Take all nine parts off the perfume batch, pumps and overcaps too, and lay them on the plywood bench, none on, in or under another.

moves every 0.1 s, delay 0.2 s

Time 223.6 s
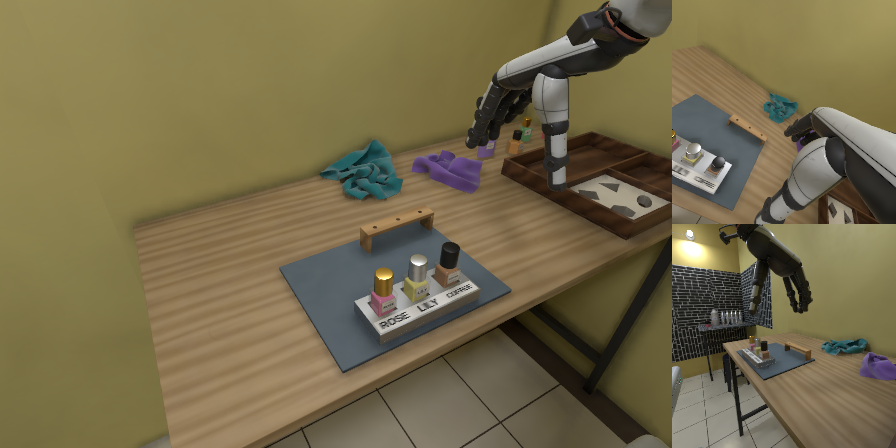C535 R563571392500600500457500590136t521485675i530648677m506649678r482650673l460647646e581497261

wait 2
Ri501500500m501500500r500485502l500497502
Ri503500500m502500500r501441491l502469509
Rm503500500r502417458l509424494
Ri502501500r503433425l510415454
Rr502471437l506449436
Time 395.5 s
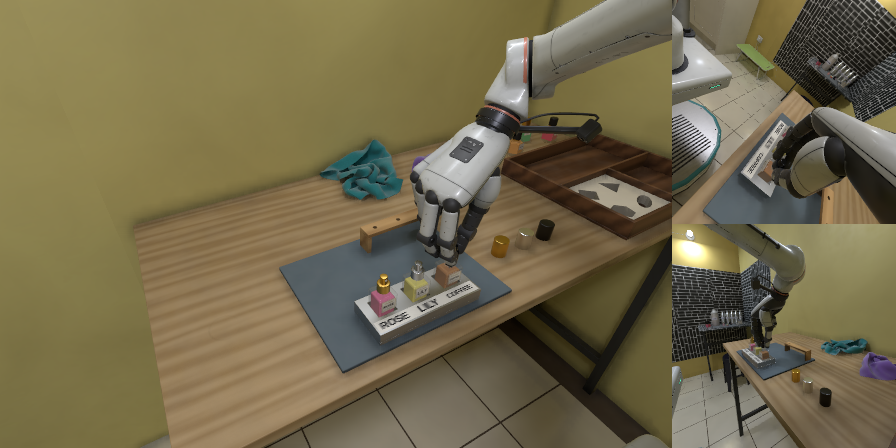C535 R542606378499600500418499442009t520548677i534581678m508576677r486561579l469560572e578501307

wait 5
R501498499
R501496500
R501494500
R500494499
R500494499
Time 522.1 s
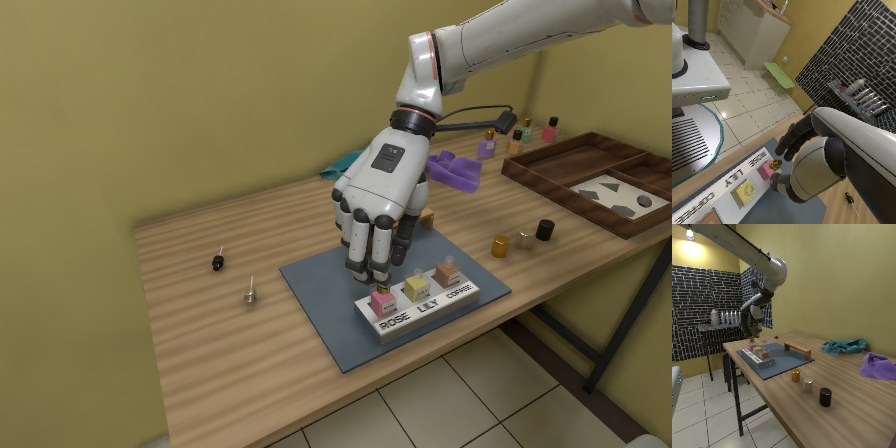C535 R514602364501600500435500424031t521540677i533593678m509594678r486557594l470555585e569501305

R500499496501517501500
R500500497501517501500
R501500499501518501500
R501500499501518501500
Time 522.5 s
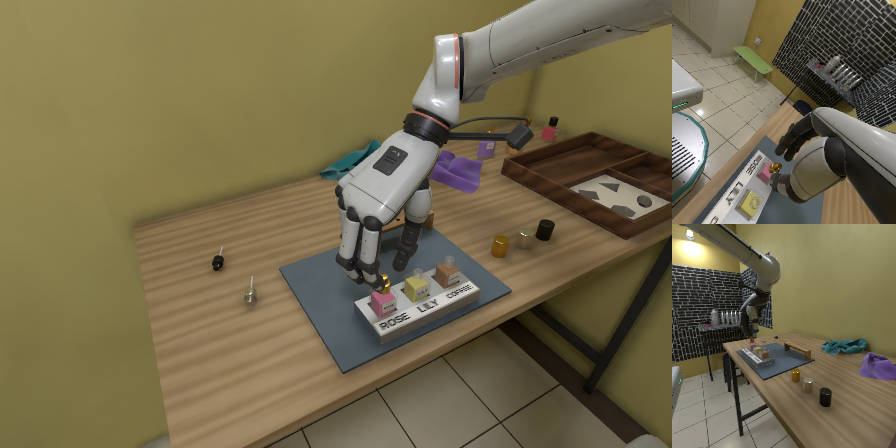C535 R513602362501600499418501443031t521540677i533593678m509594678r486557594l470555585e573498298

R501499499501517501500
R501500499501517501500
R501500500501517500500
R501500500501517500500
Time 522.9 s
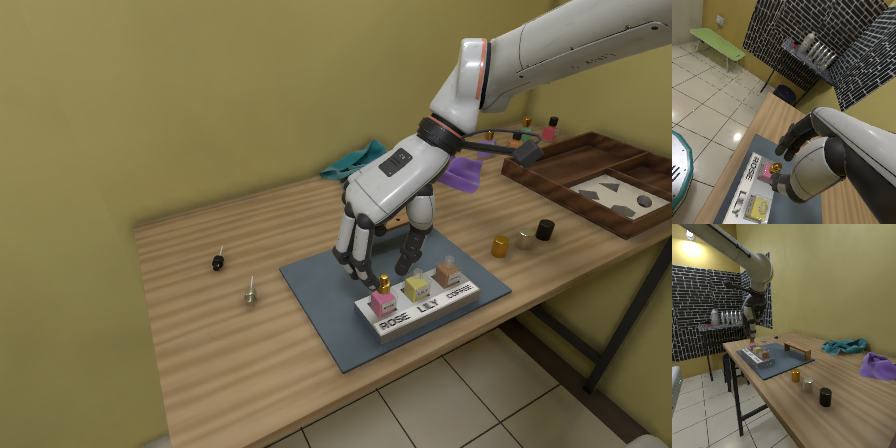C535 R513602362501600499405500467031t521540677i533593678m509594678r486557594l470555585e576497291

R500500499501517501500
R501500499501517501500
R501500499501517500500
R500500499501518500500
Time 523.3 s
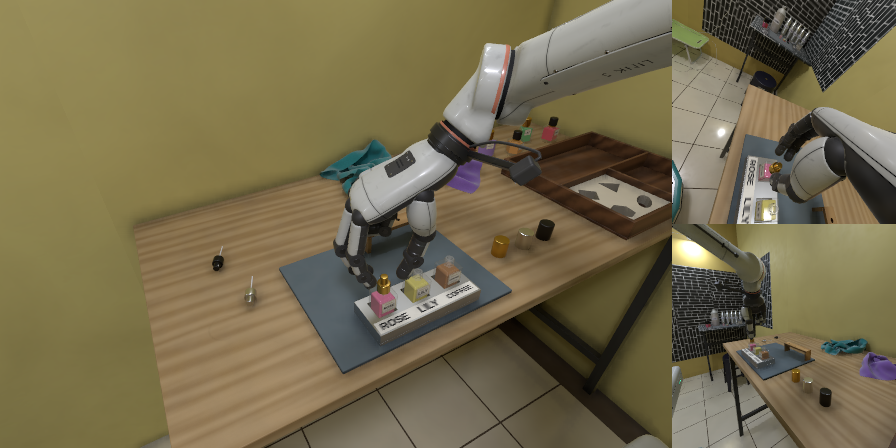C535 R513603362500600499400500493031t521540677i533593678m509594678r486557594l470555585e579496283

R500500499501517500500
R500500499501517500500
R500500499501517500500
R500500499501517501500
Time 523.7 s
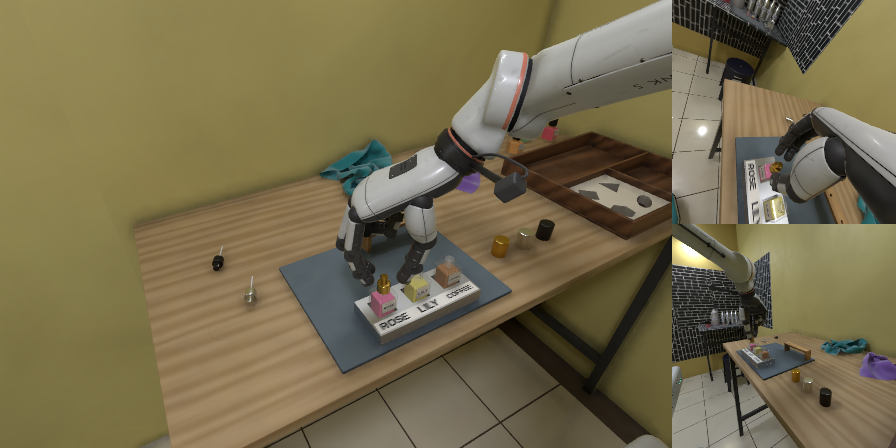C535 R513603362501600499402501520031t521540677i533593678m509594678r486557594l470555585e582495275

R501500499501518500500
R501500499501517500500
R500500499501517500500
R500501499501517500500
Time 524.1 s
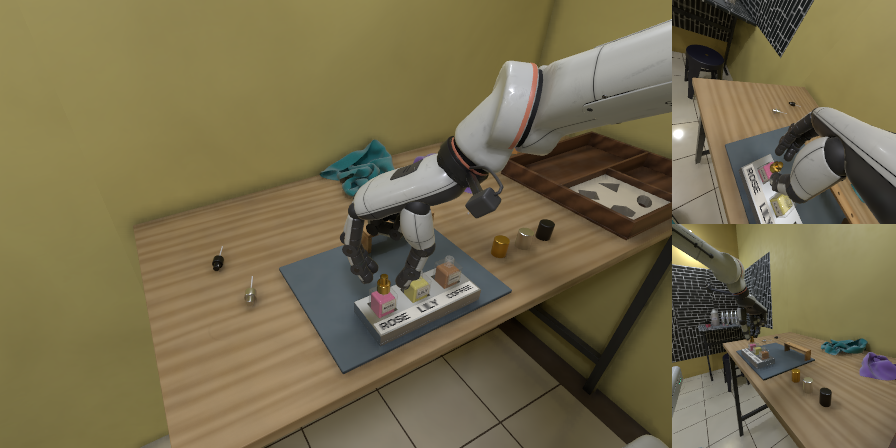C535 R513603362500600499411501546031t521540677i533593678m509594678r486557594l470555585e586496268

R501501500501517500500
R501500500500517499500
R500499500500516499500
R500500500501516500500
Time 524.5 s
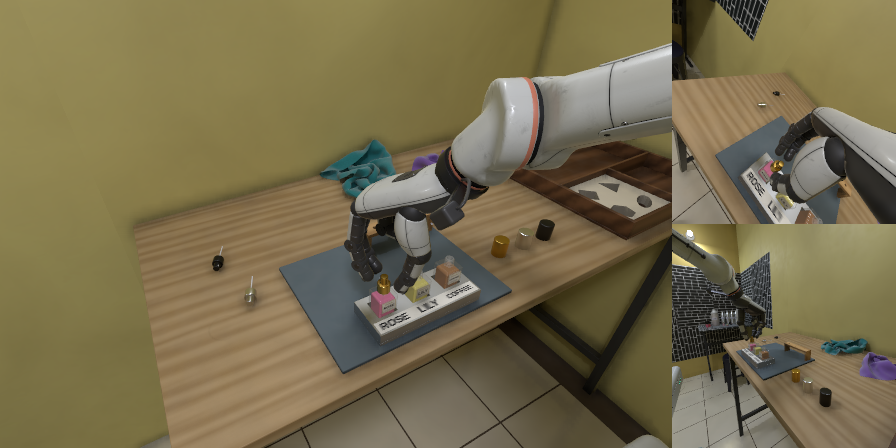C535 R513604362500600499426500568031t521540677i533593678m509594678r486557594l470555585e590497263

R500501500501516500500
R500501500500516499500
R501501500500517499500
R501501500501517499500
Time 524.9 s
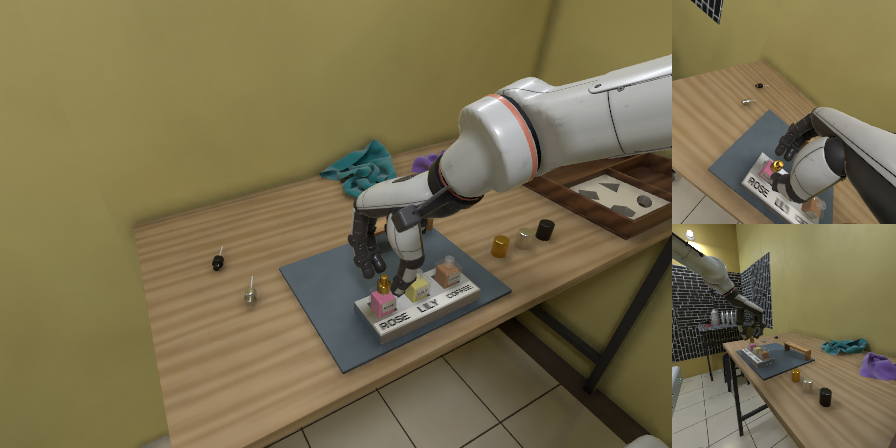C535 R513604362499600499445500584031t521540677i533593678m509594678r486557594l470555585e593497262

R501500500501517499500
R500500501500517499500
R500500501500518500500
R500501500500518500500
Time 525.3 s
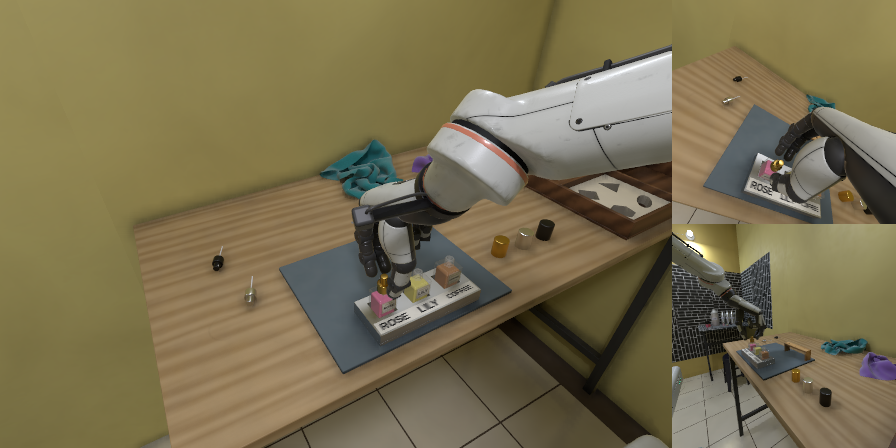C535 R513604362499600500469500595031t521540677i533593678m509594678r486557594l470555585e594497264

R501501500500517499500
R501501500500517499500
R500501500500518499500
R500501500500517499500
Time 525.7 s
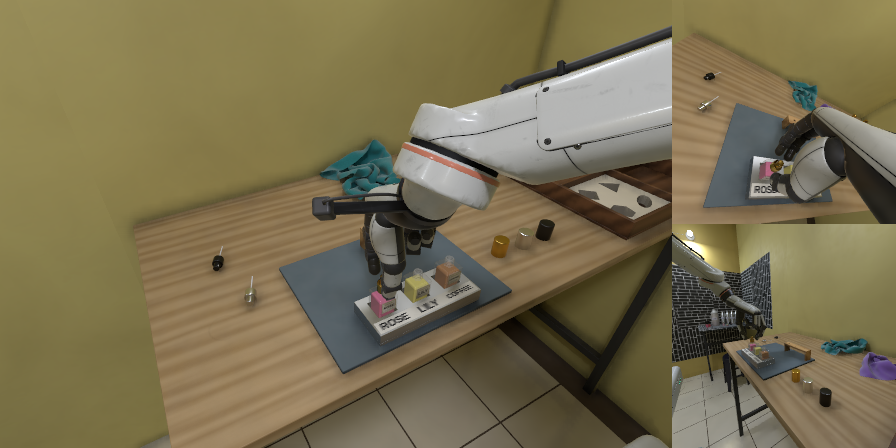C535 R513605362499600500495500600031t521540677i533593678m509594678r486557594l470555585e592496268

R500501500500517499500
R501502500499518499500
R500502500499517500500
R500501500499517500500
